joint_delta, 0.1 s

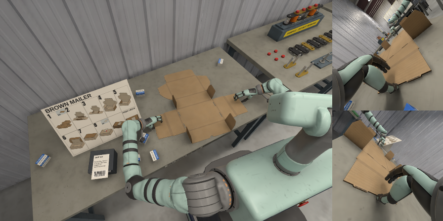R joints 23 53 -13 81 132 -76 -54, 492 -307 22, 14 35 -93, 34 86 38, 43, tips 13 12 104, 18 67 105, 4 68 105. L joints 28 46 -14 81 125 -79 -49, 510 249 23, 11 -36 -93, -29 88 -38, 43, tips 12 -12 104, 18 -68 105, 3 -68 105. Torso joints 232. Base. Camera 26 354 896, 53 -18 -83, -35 -94 -2

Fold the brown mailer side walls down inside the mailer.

R504493493506486511506501t500499500i500500499m500500500 L503492493505486510506501t501500499i500500501m500500501 B500500500
